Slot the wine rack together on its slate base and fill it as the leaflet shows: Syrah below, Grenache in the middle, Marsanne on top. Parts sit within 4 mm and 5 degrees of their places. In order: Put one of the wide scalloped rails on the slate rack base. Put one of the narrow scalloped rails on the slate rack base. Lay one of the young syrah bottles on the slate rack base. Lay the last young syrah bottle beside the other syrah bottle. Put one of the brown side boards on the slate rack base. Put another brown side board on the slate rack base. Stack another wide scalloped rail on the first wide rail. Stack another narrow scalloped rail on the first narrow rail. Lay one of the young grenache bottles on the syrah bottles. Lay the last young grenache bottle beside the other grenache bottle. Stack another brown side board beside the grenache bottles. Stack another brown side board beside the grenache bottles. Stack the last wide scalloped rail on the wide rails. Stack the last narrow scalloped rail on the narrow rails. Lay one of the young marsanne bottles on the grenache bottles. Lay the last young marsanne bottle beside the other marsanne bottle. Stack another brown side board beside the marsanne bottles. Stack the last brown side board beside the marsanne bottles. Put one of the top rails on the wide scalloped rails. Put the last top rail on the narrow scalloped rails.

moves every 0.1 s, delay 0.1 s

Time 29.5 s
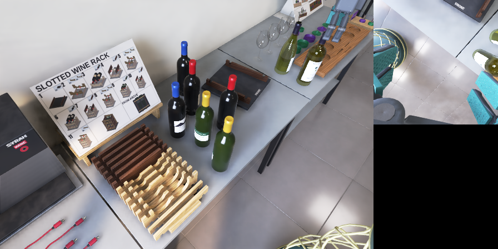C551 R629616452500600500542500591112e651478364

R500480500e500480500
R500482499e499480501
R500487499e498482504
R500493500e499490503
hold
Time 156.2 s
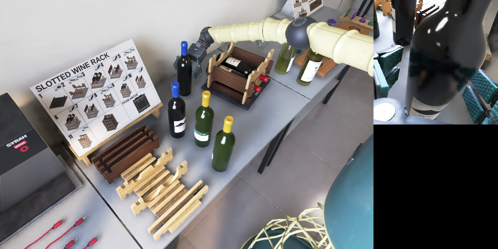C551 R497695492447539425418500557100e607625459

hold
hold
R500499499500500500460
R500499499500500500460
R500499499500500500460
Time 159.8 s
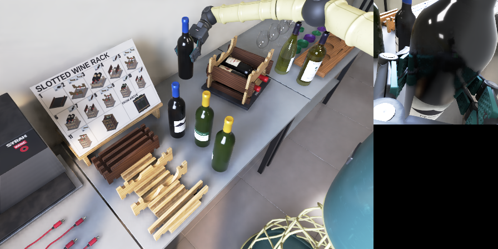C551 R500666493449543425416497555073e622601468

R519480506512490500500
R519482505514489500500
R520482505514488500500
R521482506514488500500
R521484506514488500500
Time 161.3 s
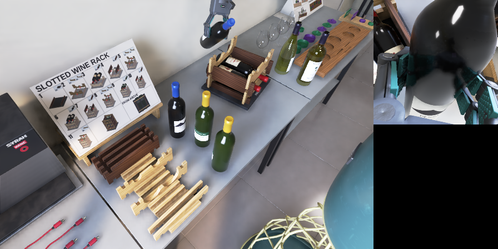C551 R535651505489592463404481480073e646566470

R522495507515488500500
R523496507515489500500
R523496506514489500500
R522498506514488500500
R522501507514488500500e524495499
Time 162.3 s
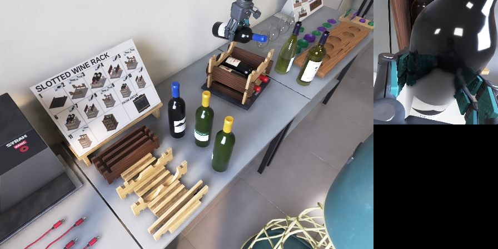C551 R559656514493599515424505435073e672557468

R517510504515488500500
R516512504515489500500e520507499
R515516503514489500500e516510500
R512522502512490501500e512509500
R509526501510492501500e505512502
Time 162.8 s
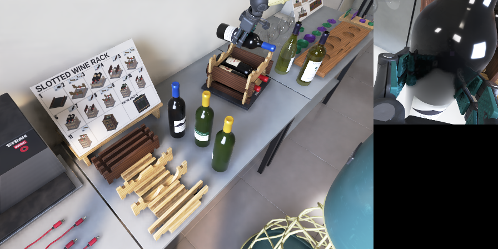C551 R568666517487591539440524424073e681560468

R506526500506496500500e499512503
R502521499e495509503
R500510498
hold
hold
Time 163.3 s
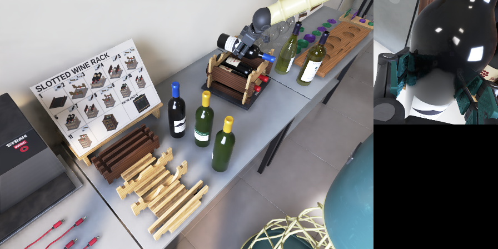C551 R570678518485589544444529422073e679564469

hold
hold
R499496498501500501500
hold
hold
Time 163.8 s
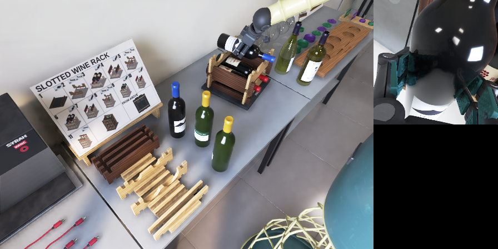C551 R570678518485588544444529422073e679565469

hold
R500496498
R500498499
R500500498502501501500
R500501498
R500500498
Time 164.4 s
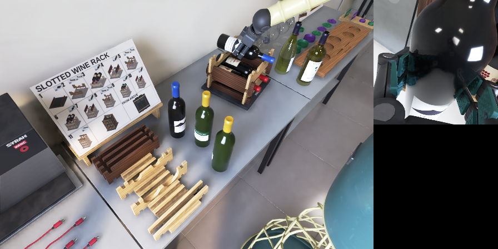C551 R570680518485588545443530423073e679565469

R500500498
R500500498
R500500498
R500500498
R501500498
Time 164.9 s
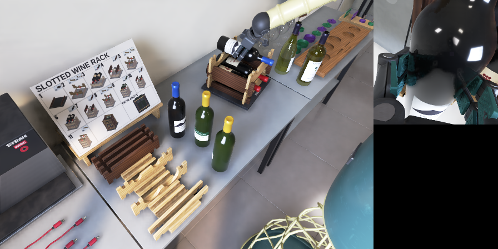C551 R570683519485588545443530423073e677566470

R501500498
R500500498
hold
hold
R500499498
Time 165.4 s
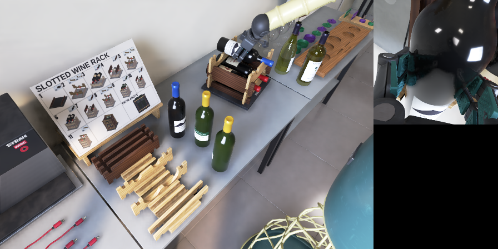C551 R570684519485588545443530423073e677566470

R500503499500500500514e501505501
R500503499500500500509
hold
hold
R500497499
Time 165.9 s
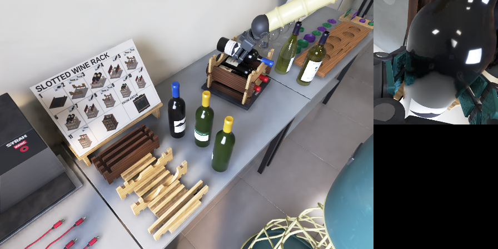C551 R570685518485588545444530423083e677568470

R502488493
R504477487
R505467481e518487494
R503462477497501499500e518485493
R494463475492504497500e502483495
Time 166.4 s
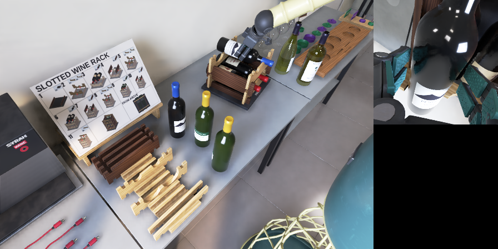C551 R572676514485588545443530423083e682564468

R486469474487507495517e484482498
R481477476484508494500e475483500
R480483477483508494500e471488501
R479487478483508494500e469493502
R478490479483508494500e468495502
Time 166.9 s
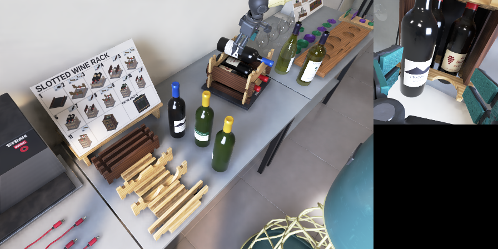C551 R564660499497597522435515425100e673555467

R476492479483507494500e466500503
R475493479483507495500
R475494480484508495500
R476495480484508494500
R476496480483508494500
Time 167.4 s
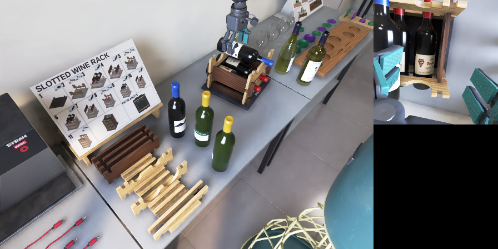C551 R551656488508599491426500433100e654555468

R475498480483508495500
R475498481484507495500e469515501
R475499481484507495500e470519501
R475501481484508495500
R474502481484508495500
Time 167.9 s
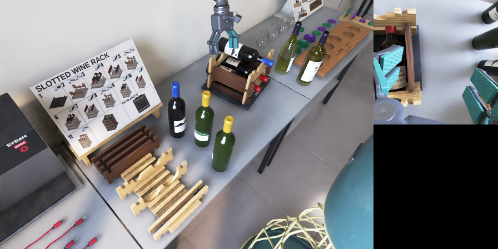C551 R538655477515590459416490446100e636564468

R474502482484508495500
R474502481484508495500
R475504481484508495500
R476505481484508495500
R476505481484508495500
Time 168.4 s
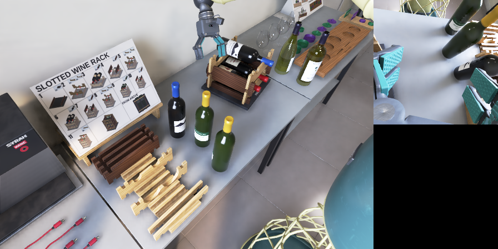C551 R524656467515572432408485464100e620576467

R476506481484507495500
R476507482484508495500
R476508482483508495500
R477510483483508495500
R477511482484508495500
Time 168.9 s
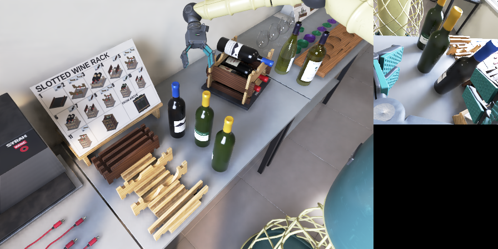C551 R510660457510546412403486482100e607592463

R477512482484508495500
R478513482484508495500
R479515481484508495500
R480517482484508495500
R480521481485508495500
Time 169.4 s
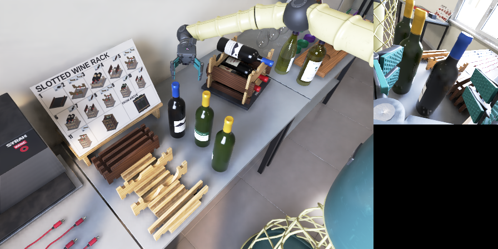C551 R498667447499516401400493500100e598611457

R482525480487507495500
R487526481491504497500
R493523485496502499500
R498514491
hold
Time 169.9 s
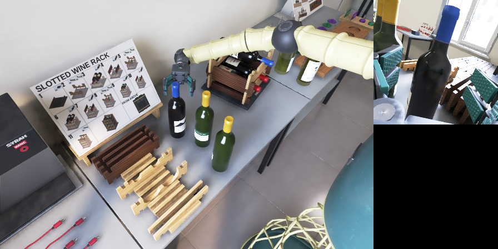C551 R491680438491500400400500509100e593624451

hold
hold
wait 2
R500500500
R500501500
R500501500
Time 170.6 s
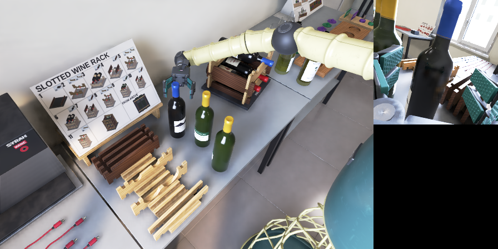C551 R491680438491500400400500509100e593624451

hold
hold
R499507492
R499516483e503510498
R498521477
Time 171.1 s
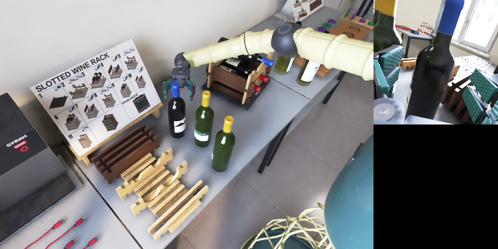C551 R491684435491500400400500509100e593627451

R497522477
R498522478
R498518480500501500500
R499514484
R500511489
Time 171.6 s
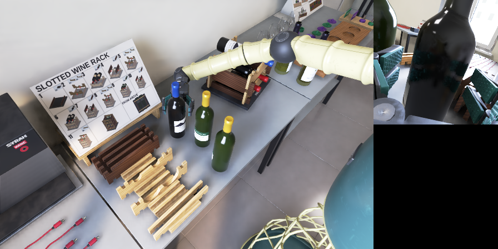C551 R490695424491500400400500509100e593632449

R500506494
hold
hold
R500499500500500500460
R500499500500500500460
R500500500500500500460
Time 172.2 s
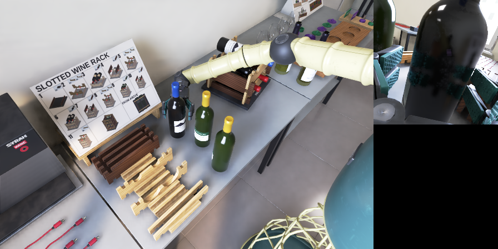C551 R490696422490500400400500510097e593633448

R500500500500500500460
R500500499500500500460
R500500499500500500490
R500500499500500500490
R500500499500500500490
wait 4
R500491500
